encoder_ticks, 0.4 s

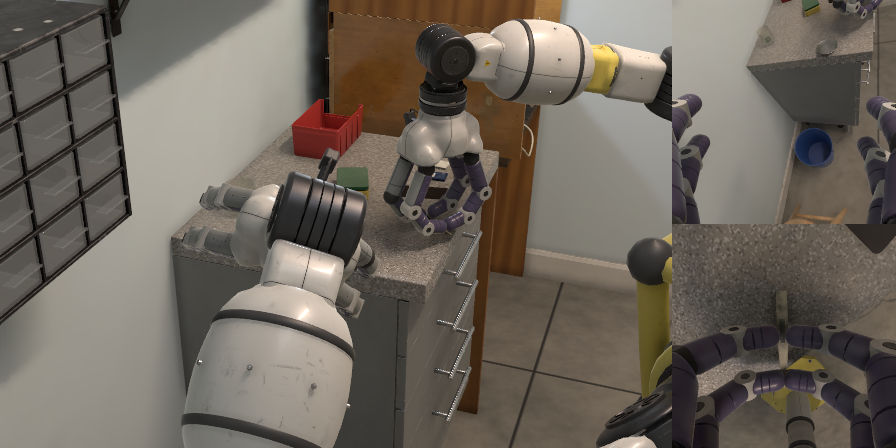R joints 99 19 -82 82 -85 101 -13, 755 -89 20, 0 0 -100, -23 -97 0, 5, tips 29 -16 211, 29 15 211, -29 11 210, -29 -11 209. L joints 43 75 2 136 -88 78 -96, 588 412 228, 70 -41 -58, -69 -61 -40, 202, tips 29 117 235, 29 -117 234, -29 -117 234, -29 117 234. Torso joints 380. Camera -299 1109 885, 65 -59 -48, -67 -74 0
3178,2265,1114,2980,1084,3197,1900,5,29,-16,211,29,15,211,-29,11,210,-29,-11,209,2538,2901,2067,3590,1044,2939,955,202,29,117,235,29,-117,234,-29,-117,234,-29,117,234,380

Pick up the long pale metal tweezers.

3182,2262,1116,2975,1088,3202,1898,1,29,-14,209,29,10,208,-29,10,209,-29,-10,208,2558,2894,2048,3589,1039,2948,964,202,29,114,235,29,-114,234,-29,-114,234,-29,114,234,381
